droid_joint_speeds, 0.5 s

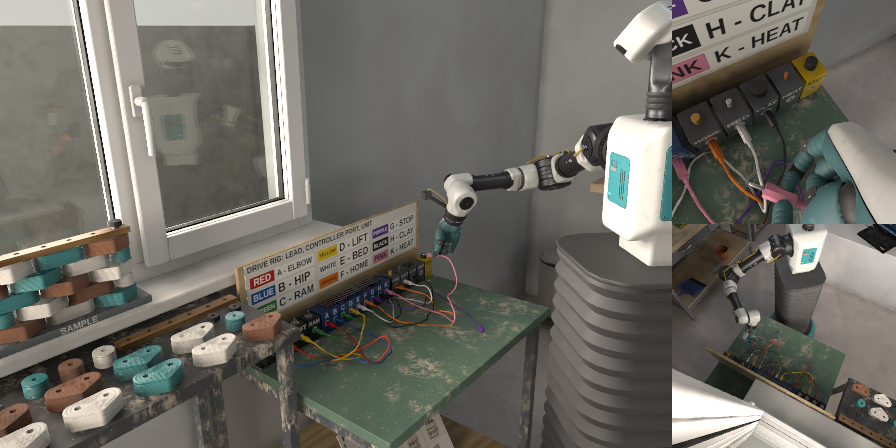R joints -4 66 101 -134 78 -60, 404 -435 150, 39 34 -86, -11 -91 -40, 0, tips 17 35 105, 19 56 107, 7 45 62, -10 43 56, -22 41 51. Torso joints 346. Base. Camera 670 1159 783, 2 -95 -30, -100 -1 -4

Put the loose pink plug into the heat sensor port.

[-0.30, 0.10, -0.18, 0.16, -0.23, 0.49, 1.00, 0.000, 0.000, 0.000, 0.000, 0.000, 0.000, 0.000, 0.000, 0.000, 0.000, 0.000, 0.000, 0.000, 0.000, 0.000, 0.000, 0.000, 0.000, 0.000]
